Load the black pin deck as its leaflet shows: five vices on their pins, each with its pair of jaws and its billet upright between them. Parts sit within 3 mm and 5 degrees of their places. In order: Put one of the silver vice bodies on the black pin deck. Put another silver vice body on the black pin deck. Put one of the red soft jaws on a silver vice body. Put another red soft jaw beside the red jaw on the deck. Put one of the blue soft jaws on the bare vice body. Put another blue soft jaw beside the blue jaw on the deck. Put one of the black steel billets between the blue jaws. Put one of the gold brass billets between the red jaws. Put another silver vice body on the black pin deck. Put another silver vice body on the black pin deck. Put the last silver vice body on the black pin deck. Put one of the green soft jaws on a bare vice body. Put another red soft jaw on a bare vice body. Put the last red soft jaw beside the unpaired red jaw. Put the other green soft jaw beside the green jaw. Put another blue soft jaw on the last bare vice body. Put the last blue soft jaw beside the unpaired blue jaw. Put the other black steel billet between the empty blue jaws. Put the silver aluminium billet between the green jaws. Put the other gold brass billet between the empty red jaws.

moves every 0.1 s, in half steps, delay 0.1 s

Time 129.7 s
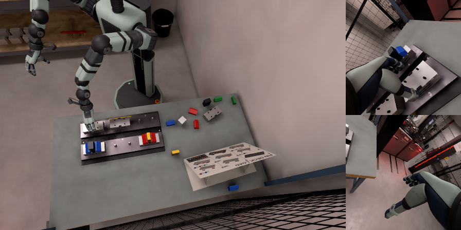C566 R335739419500600500444500417081t513490603i518589604m503590605r489590602e351661503 L399785358499600500480500598070t512502605i518420605m503419605r489419602e429688419

hold
L503496501
L503498501
hold
B499500504
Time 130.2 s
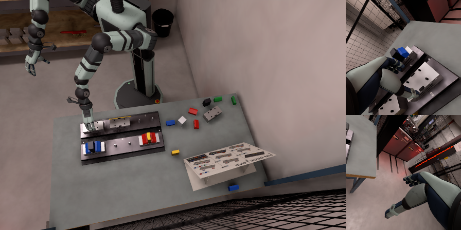C566 R335739419500600500444500417081t513490603i518589604m503590605r489590602e351661503 L399783357500600500480500598070t512502605i518420605m503419605r489419602e430686420

B496500515
B492500530
B488500544
B484501556
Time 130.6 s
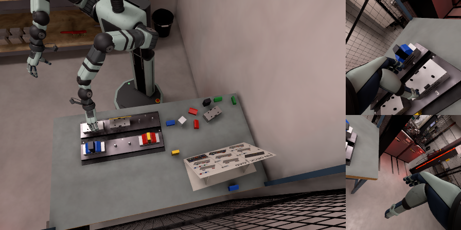C566 R339739415500600500447500415081t513490603i518589604m503590605r489590602e353661501 L405783357500600500476500597070t512502605i518420605m503419605r489419602e434686421

B481501565
B480500572
B479500574
B479500574
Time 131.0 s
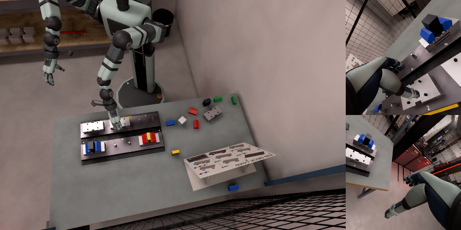C566 R363739404500600500464500407081t513490603i518589604m503590605r489590602e360661491 L439783359499600500459500591070t512502605i518420605m503419605r489419602e455686427

B480500570
B483500563
B485500554
B489500542
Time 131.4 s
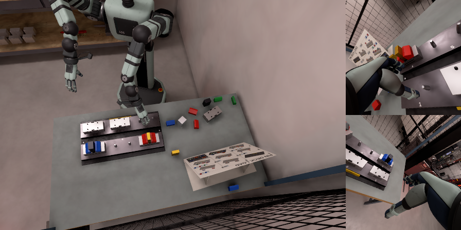C566 R391739397500600500484500401081t513490603i518589604m503590605r489590602e370661480 L474783368499600500441500581070t512502605i518420605m503419605r489419602e476686438

B492500528
B497500512
hold
hold
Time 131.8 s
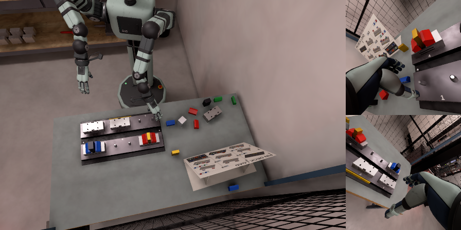C566 R403739396500600500493500400081t513490603i518589604m503590605r489590602e374661477 L488783374499600500434500575070t512502605i518420605m503419605r489419602e484686444

hold
hold
hold
hold
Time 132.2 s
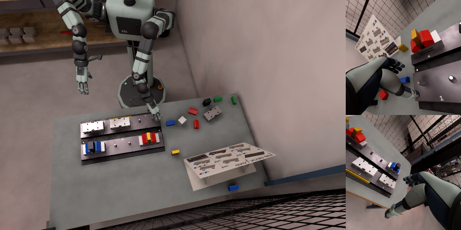C566 R402739395500600500492500400081t513490603i518589604m503590605r489590602e374661477 L488783374500600500434500575070t512502605i518420605m503419605r489419602e483686443

hold
hold
L508492503
L521488505
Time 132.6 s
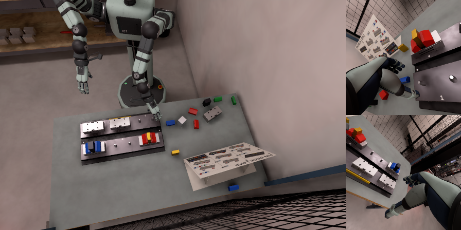C566 R402739395500600500492500400081t513490603i518589604m503590605r489590602e374661477 L488783374499600500434500575070t512502605i518420605m503419605r489419602e483686443

L547492510500502500500
L574504515
L596510517500504500500
L608514520
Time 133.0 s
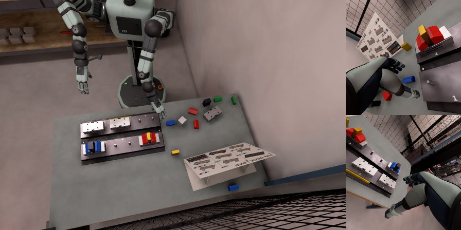C566 R402739395500600500493500400081t513490603i518589604m503590605r489590602e374661477 L497782375500600500435500576070t512502605i518420605m503419605r489419602e489683444

L612514518500504500500
L613514520500504500500
L610514519500504500500
L611514521497504499500
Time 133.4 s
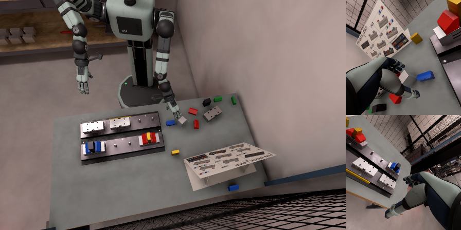C566 R402739395500600500493500400081t513490603i518589604m503590605r489590602e374661477 L520786379500600501437499578070t512502605i518420605m503419605r489419602e503682443

L611514521499504498500
L608514520500504500500
L610514519
L611514521500504500500
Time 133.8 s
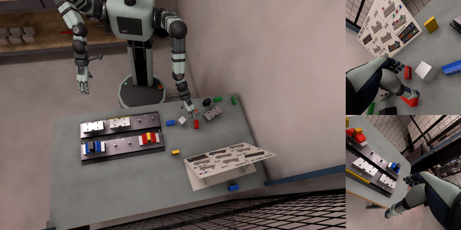C566 R402739395500600500493500400081t513490603i518589604m503590605r489590602e374661477 L543789383500600500439500579070t512502605i518420605m503419605r489419602e519683444

L613512520
L610512519499504498500
L606512521
L601514519500504500500
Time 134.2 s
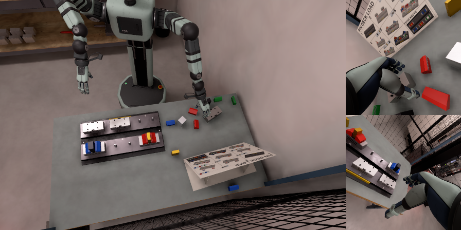C566 R403739395500600500493500400081t513490603i518589604m503590605r489590602e374661477 L567792386500600500441500581070t512502605i518420605m503419605r489419602e533688447

L588514516
L567514514
L541516511499502498500
L516516505
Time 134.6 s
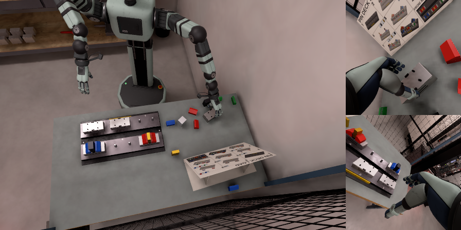C566 R403739395500600500493500400081t513490603i518589604m503590605r489590602e374661477 L586796389500600501443499582070t512502605i518420605m503419605r489419602e544695450

hold
hold
hold
L499498503
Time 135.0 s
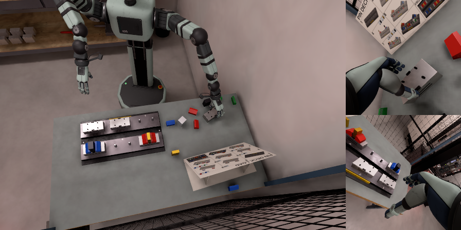C566 R403739395500600500492500400081t513490603i518589604m503590605r489590602e374661477 L588798390500600501444500583070t512502605i518420605m503419605r489419602e546697450

L499500503
L496506504
L491514504498498501500
L491528504
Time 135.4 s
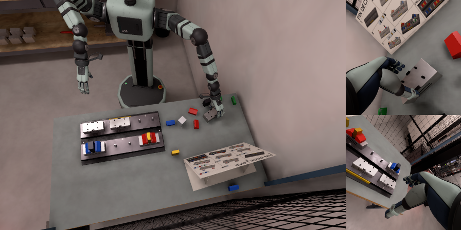C566 R403739395500600500492500400081t513490603i518589604m503590605r489590602e374661477 L588799390500600500444500583070t512502605i518420605m503419605r489419602e546698449

L496538504t500499500i500501500m500502500r500501500
L499534503t500496500i500505500m500505500r500505500
L499520503t500492500i500508500m500508500r500508500
L499508503t500490500i500510500m500510500r500510500
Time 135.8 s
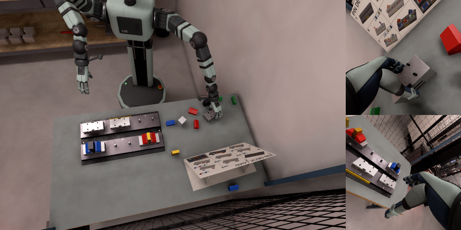C566 R403739395500600500492500400081t513490603i518589604m503590605r489590602e374661477 L587806390500600500443500582067t512501605i518421605m503421605r489421602e546703448

Lt500490500i500511500m500511500r500511500
L496498502t500494500i500502500m500503500r500505500
Lt501486499i500507499m500502499r500502500
Lt502469494i500515498m500506498r501504499
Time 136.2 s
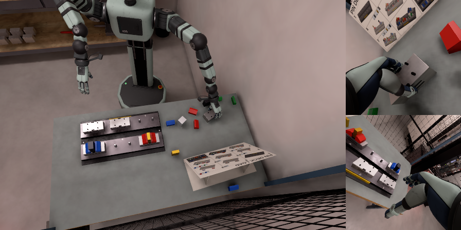C566 R403739395500600500493500400081t513490603i518589604m503590605r489590602e374661477 L587807390500600500443500582053t512495605i518430606m503430606r489430603e546704448

Lt504457488i499523496m500511497r501506499
Lt503459488
L498494501t504457486i499526495m501515497
L498486501
L496472502
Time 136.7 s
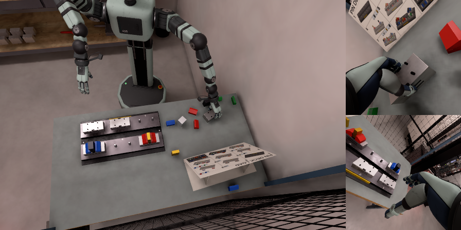C566 R403739395500600500492500400081t513490603i518589604m503590605r489590602e374661477 L587807390500600500443500582050t513492605i517430605m503429605r489429602e546704448

L487446500499502498500
L470426497499504498500t501459487i500526495
L439418494500506500500t501461488i500524495m500513497
L415430491500508500500t500463490i500523496m500513498
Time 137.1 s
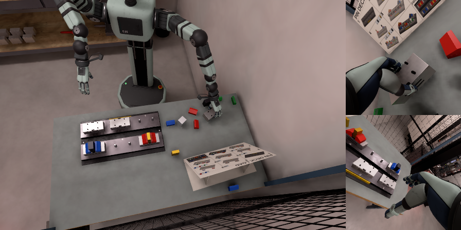C566 R403739395500600500493500400081t513490603i518589604m503590605r489590602e374661477 L585799390500600500444500583050t514492605i517429605m503429605r490429602e544696449

L400452487500510500500t500465490i500522496m500512498
L394472484500512500500t500466491r500505500
L391482483500512500500t500467492i500521497
L392484484500512500500t500467492i500520497m501511498
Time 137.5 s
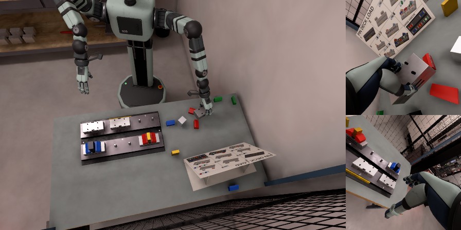C566 R402739395500600500492500400081t513490603i518589604m503590605r489590602e374661477 L565790387500600500450500587050t514492605i518430605m503430605r489430602e534685449

L391486487500512500500
L389486488500512500500
L389486488500510500500
L390486485500510500500t500466492i499521497
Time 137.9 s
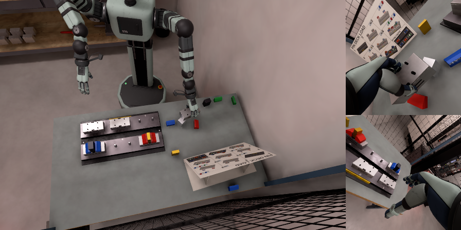C566 R403739395500600500493500400081t513490603i518589604m503590605r489590602e374661477 L543788383500600500458500591050t513492605i518430605m503429605r489429602e522681446

L389488483500512500500
L391488487500512500500t500465491m500512498
L394488488500512500500
L391486487500512500500t501462490i500522496
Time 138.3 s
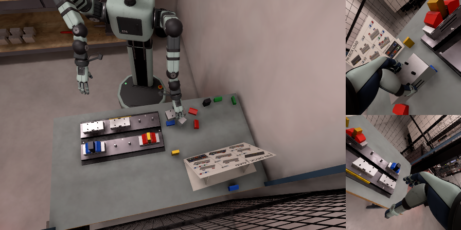C566 R403739395500600500492500400081t513490603i518589604m503590605r489590602e374661477 L520787379500600500465500594050t513492605i518430606m503430605r489429602e509680444

L390486485500512500500t501461488i500524495m501513497r501506499
L392486484498512501500t501460488
L395488487500512500500t501461488
L402488486500510500500i499523495
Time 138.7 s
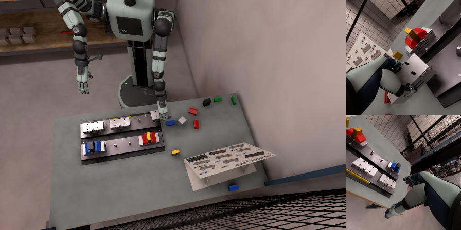C566 R402739395500600500492500400081t513490603i518589604m503590605r489590602e374661477 L497786376500600500474500596050t512492605i518430605m504430605r490429602e497681444

L415492491500508500500
L432498493498508501500
L461504497t502462490i499522496
L484508499
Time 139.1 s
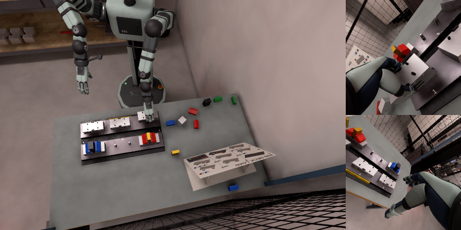C566 R402739395500600500492500400081t513490603i518589604m503590605r489590602e374661477 L478785373500600500480500598050t512492605i518430605m504430605r490429602e487684444

L498504501
Lt502464491i499520497m500511498r500505500
Lt502465491
Li499519497
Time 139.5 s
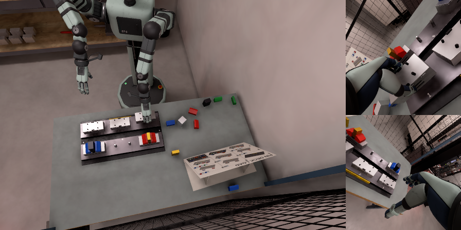C566 R402739395500600500493500400081t513490603i518589604m503590605r489590602e374661477 L476788373500600500481500598050t512493605i518430605m504430605r490429602e485686443

hold
Lt502463490i500521496m500512498
L502496504t503462489i500522495
L504502503r500506499
L504512503i499522496
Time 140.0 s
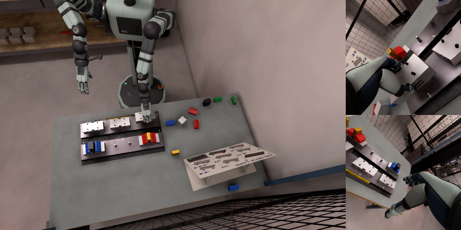C566 R402739395500600500492500400081t513490603i518589604m503590605r489590602e374661477 L476788373500600500481500598050t512492605i518430605m503430605r490429602e486686443

L502520504499498498500
L501528502t502463490i499521496
L501532502
L502530504t501464491
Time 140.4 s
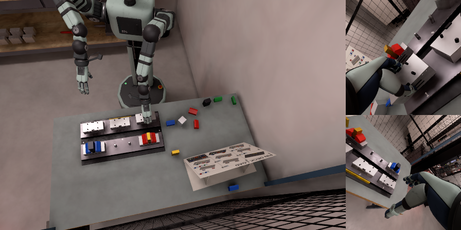C566 R402739395500600500492500400081t513490603i518589604m503590605r489590602e374661477 L477793373500600500480500598050t513492605i517430605m503430605r489430602e485690441

L501522502
L501514502
hold
Li500520497m500511498
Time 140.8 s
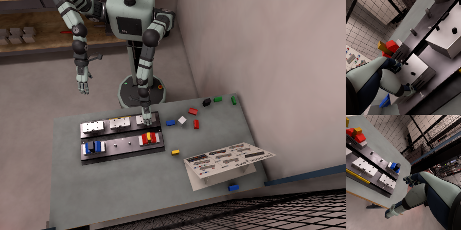C566 R402739395500600500492500400081t513490603i518589604m503590605r489590602e374661477 L477799373500600500480500598050t512493605i517431605m503430605r489430602e484694439

hold
hold
L501494502
hold
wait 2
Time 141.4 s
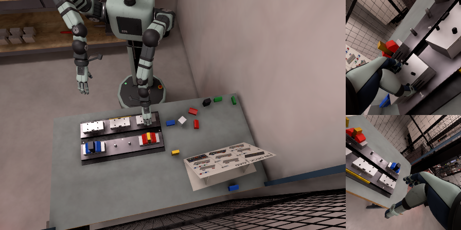C566 R402739395500600500493500400081t513490603i518589604m503590605r489590602e374661477 L477799373500600500480500598050t512493605i518431605m503430606r489430602e484694439

L502494504
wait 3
L501498502t501474495i500514498m501508498r500504500
L501500502t500492500i500504500m500502500r500501500
Lt500501500i500499500m500499500r500499500
hold
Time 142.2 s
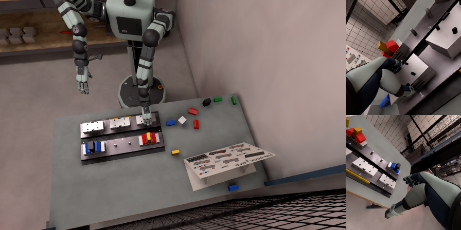C566 R402739395500600500493500400081t513490603i518589604m503590605r489590602e374661477 L477799373500600500480501598051t512494604i518430605m503430605r489430602e484694439

Li500499500m500499500r500499500
L500500504t500499500i500499500m500499500r500498500
Lt500502500i500496500m500496500r500496500
Lt500506500i500492500m500494500r500493500
Lt500507500i500491500m500492500r500492500
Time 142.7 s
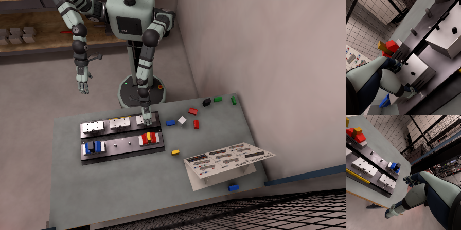C566 R402739395500600500492500400081t513490603i518589604m503590605r489590602e374661477 L477799373500600500480501598056t512496604i518428605m503428606r489427602e484694439

Lt500504500i500495500m500495500
Lt501500500i500499500m500498500r500498500
Lt500498500i500502500m500501500r500501500
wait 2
L501494502t500502500i500498500m500498500r500498500
